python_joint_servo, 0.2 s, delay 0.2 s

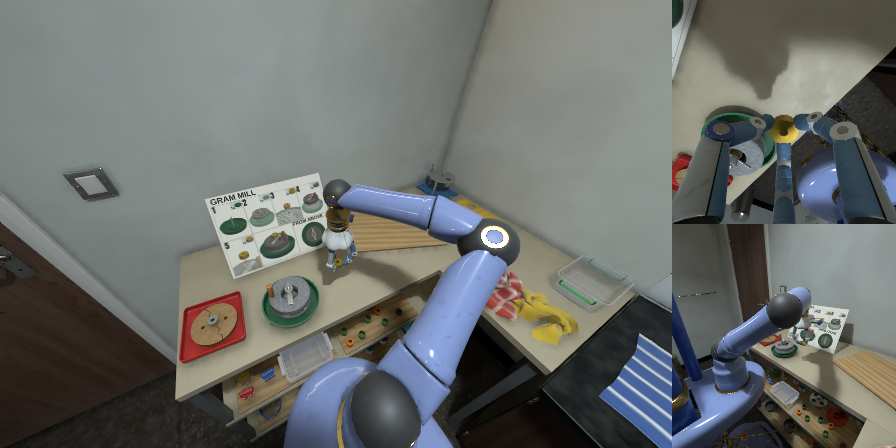R joints -102 -58 -81 112 -57 86 -152, 436 -104 136, 0 0 -100, -99 -14 0, 25, tips 0 -21 146, 18 10 146, -18 10 145. Torso joints 487. Base. Camera 16 113 682, 69 -35 -64, -45 -89 0
arm.servo_j([-1.786, -1.014, -1.406, 1.956, -1.000, 1.502, -2.652])
arm.gripper.move(0.025)
arm.move_thumb(0.000, -0.021, 0.146)
arm.move_index(0.018, 0.010, 0.146)
arm.move_middle(-0.018, 0.010, 0.145)
torso.move(0.487)
base.move(0.000, 0.000, 0.000)

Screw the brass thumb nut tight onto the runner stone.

arm.servo_j([-1.946, -0.994, -1.404, 1.980, -0.973, 1.482, -2.647])
arm.gripper.move(0.011)
arm.move_thumb(0.000, -0.009, 0.140)
arm.move_index(0.001, 0.000, 0.137)
arm.move_middle(-0.003, 0.002, 0.138)
